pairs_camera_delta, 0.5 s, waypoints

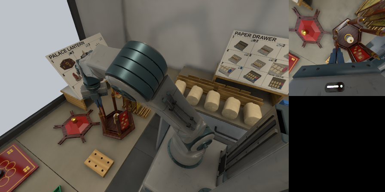R -232 44 687, -1 72 69, 97 -17 19, 3. Base. Camera 1525, 1 -72 -70

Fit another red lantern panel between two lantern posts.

position x=+0 y=+9 z=+7 rotation rx=+0.0 ry=+0.0 rz=+0.1 grip=-3 | base forward=+0 left=+0 turn_left=+0.0
